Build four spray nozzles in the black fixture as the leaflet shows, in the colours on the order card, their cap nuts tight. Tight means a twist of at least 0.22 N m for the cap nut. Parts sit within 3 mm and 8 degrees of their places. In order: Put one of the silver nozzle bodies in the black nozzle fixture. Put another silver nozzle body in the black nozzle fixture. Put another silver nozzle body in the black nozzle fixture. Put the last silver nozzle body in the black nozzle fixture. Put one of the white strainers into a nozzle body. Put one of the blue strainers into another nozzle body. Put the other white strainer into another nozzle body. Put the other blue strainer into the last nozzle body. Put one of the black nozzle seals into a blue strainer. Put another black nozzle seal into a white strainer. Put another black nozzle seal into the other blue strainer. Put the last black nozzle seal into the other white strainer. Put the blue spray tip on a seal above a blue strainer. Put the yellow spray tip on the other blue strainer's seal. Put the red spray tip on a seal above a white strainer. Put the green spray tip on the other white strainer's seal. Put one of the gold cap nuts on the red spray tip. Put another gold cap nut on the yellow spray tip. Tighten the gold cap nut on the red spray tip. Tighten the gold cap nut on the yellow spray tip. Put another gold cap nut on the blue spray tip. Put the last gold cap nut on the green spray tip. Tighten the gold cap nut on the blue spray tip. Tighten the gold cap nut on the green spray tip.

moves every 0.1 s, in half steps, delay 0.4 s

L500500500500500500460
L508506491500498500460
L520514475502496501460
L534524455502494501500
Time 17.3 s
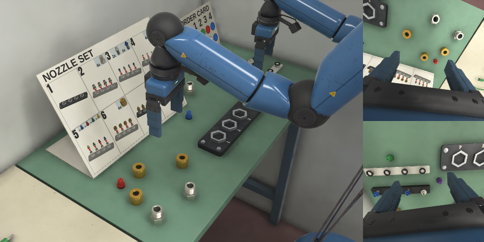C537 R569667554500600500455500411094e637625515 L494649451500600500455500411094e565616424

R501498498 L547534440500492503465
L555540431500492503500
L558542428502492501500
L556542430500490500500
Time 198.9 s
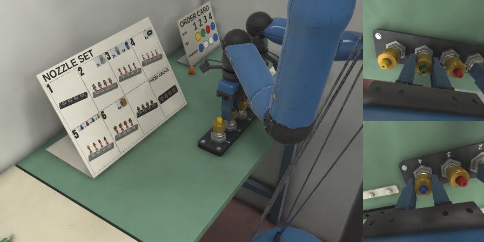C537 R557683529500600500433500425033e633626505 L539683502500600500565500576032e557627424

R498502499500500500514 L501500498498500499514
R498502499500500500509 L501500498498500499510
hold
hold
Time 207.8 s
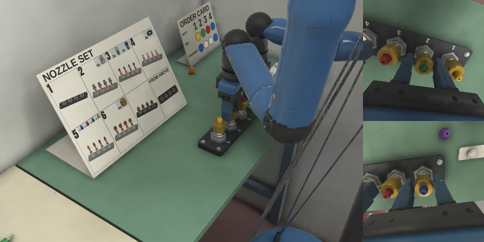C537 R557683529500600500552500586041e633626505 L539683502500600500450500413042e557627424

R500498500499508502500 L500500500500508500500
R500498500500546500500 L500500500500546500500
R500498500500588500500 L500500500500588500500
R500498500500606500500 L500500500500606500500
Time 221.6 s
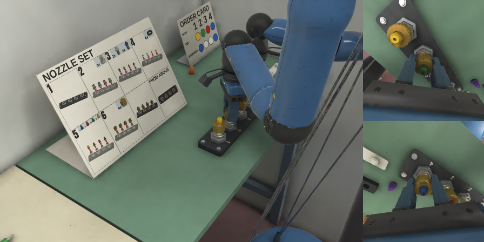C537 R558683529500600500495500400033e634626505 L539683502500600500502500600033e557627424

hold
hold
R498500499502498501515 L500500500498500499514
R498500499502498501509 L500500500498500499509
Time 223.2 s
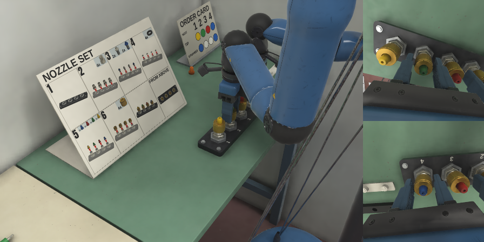C537 R557683529500600500471500404042e634626505 L539684502500600500527500596042e557627424

R500500500500390500500 L500500500500392500500
R500500500500392500500 L500500500498392499500
R500500500500392500500 L500500500498390499500
R500498500500390500500 L500500500499390502500
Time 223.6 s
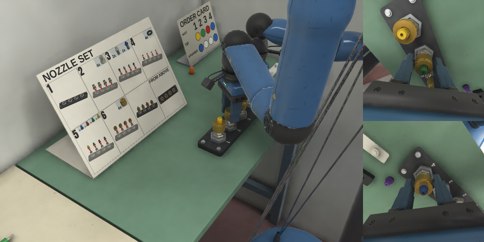C537 R557683529500600500551500414042e634626505 L539683502500600500446500584042e557627424

R500498500500390500500 L500500500499392502500
R500500500500392500500 L500498500500392500500
R500500500500392500500 L500498500500390500500
R500500500500390500500 L500500500500390500500
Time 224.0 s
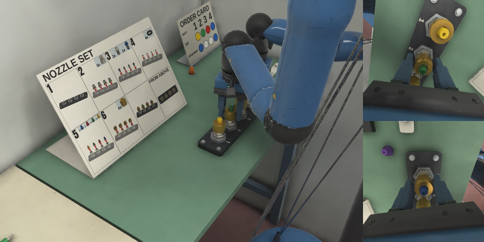C537 R557684529500600500598500480042e634626505 L539684502501600500401501517042e557627424

R500500500500398500500 L500500500500400500500
R500500500500438500500 L500500500500438500500
L500500500500478500500
hold
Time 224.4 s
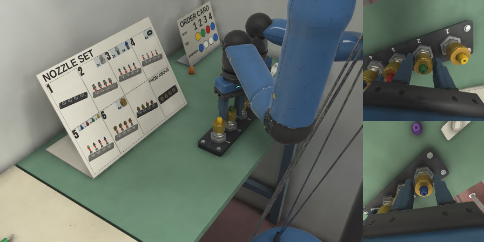C537 R557683529500600500580500560042e633626505 L539683502500600500422500438042e557627424

R501498498500500500500
hold
R500500500500500500482 L501500498500500500482
hold
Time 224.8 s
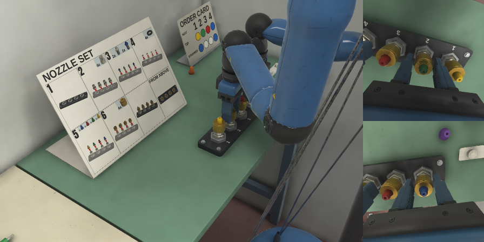C537 R557684529500600500552500585042e633626505 L539684502500600500451500413042e557627424

L500498500
hold
hold
hold
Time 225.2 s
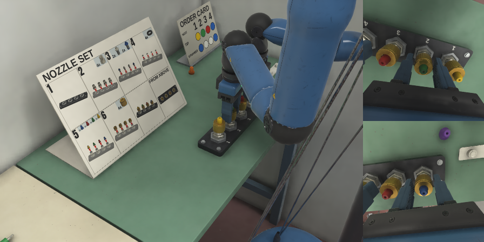C537 R557683529500600500552500586042e633626505 L539684502500600500451500413042e557627424

R500500500500508500500 L500498500500508500500
R500500500500546500500 L500498500500548500500
R500500500500588500500 L500500500500588500500
R500500500500606500500 L500500500500606500500
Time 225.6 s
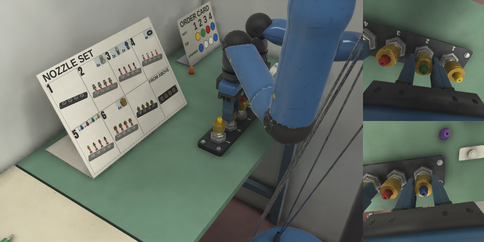C537 R557684529500600500552500586033e633626505 L539684502500600500451500413032e557627424

R500500500500608500500 L500500500501608498500
R498500499500608500500 L500500500501608498500
R498500499500610500500 L500500500500610500500
R498500499500610500500 L502500501500610500500
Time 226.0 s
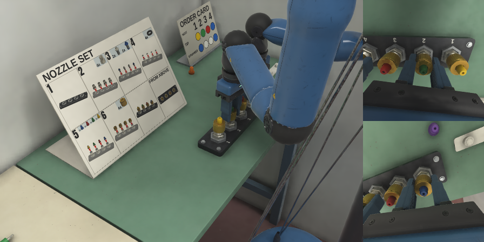C537 R557684529500600500584500554033e633626505 L539684502500600500418500443032e557627424

R498500499500610500500 L500500500501610498500
R498500499500608500500 L500500500501610498500
R498500499500608500500 L502500501500608500500
R498500499500610500500 L502500501500608500500
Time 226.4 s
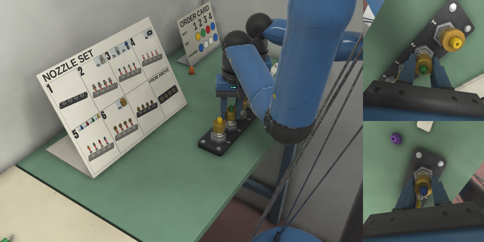C537 R558684529500600500597500474033e633626505 L539684502500600500403500524032e557627424

R497500500500610500500 L500500500501610498500
R497500500500608500500 L500500500501610498500
R497500500502608501500 L501500498500608500500
R497500500502610501500 L501500498500608500500
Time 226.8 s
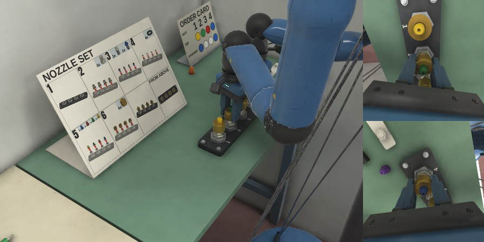C537 R558684529500600500545500411033e634626505 L539684502500600500452500588032e557627424

R497500500502602501500 L501500498498602499500
R499500502499562502500 L500498500498564499500
R499500502499522502500
R499500502502504501500
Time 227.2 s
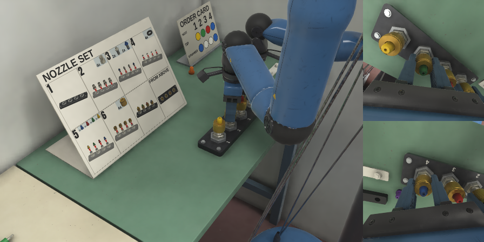C537 R558684529500600500464500407033e633626505 L539684502500600500533500594032e557627424

L501498498500500500500
R499500502502498501514 L501498498500500500515
R499500502500498500509 L501498498498500499510
hold
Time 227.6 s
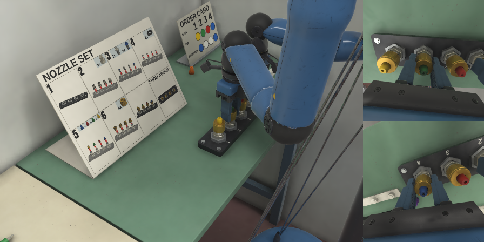C537 R558684529500600499431500427033e634626505 L539684502500600500566500575032e557627424

hold
L500500500500500500500
L500500500
R501498498500492500500 L500500500500492500500
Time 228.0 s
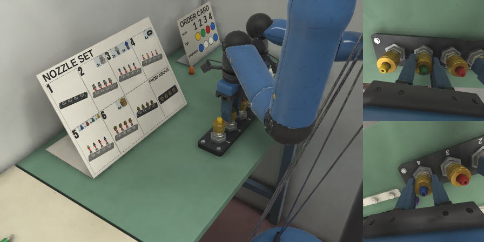C537 R558684529500600499432500427035e633626505 L539684502500600500566500575032e557627424

R500498500500454500500 L500500500500454500500
R500500500500414500500 L500500500500412500500
R500500500500396500500 L500498500500394500500
R500500500500390500500 L500498500500392500500
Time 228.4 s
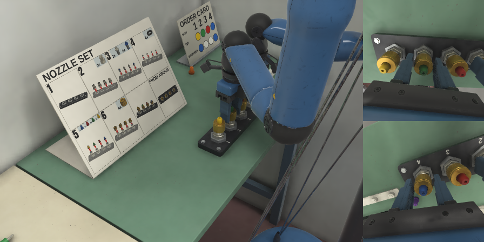C537 R557684529500600500433500426042e633626505 L539684502500600500566500575042e557627424

R500500500500390500500 L500500500498392499500
R500500500500390500500 L500500500498390499500
R500500500500392500500 L500500500499390502500
R500500500500392500500 L500500500499392502500
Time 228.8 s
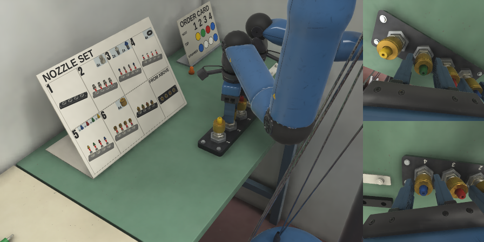C537 R557684529500600500491500400042e633626505 L539684502500600500506500600042e557627424

R500498500499390502500 L501500498500392500500
R500498500499390502500 L500498500500390500500
R500500500502392501500 L500500500500390500500
R500500500502392501500 L500500500500392500500
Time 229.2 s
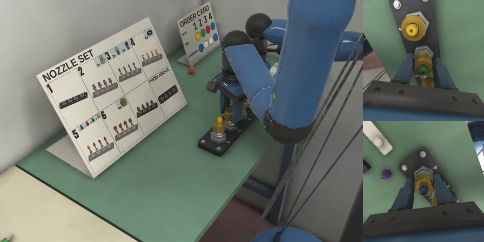C537 R557684529500600500568500427042e633626505 L539684502500600500430500571042e557627424

R501500498500390500500 L501500498500392500500
R501500498500390500500 L500498500500390500500
R500500500500392500500 L500500500500390500500
R500498500500400500500 L500500500500400500500
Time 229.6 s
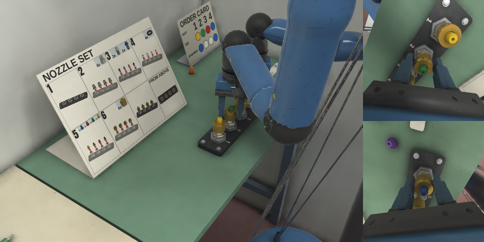C537 R557684529500600500600500501042e634626505 L539684502500600500400500496042e557627424

R500498500500438500500 L500500500500438500500
R500500500500478500500
hold
hold
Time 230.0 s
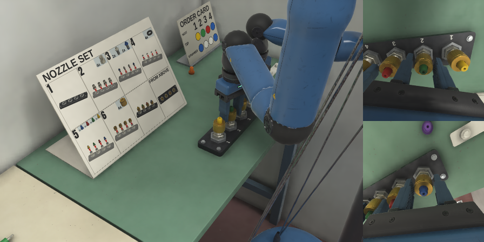C537 R557684529500600500567500575042e634626505 L539684502500600500436500424042e557627424

R500500500500500500482 L500500500500500500481
hold
hold
hold
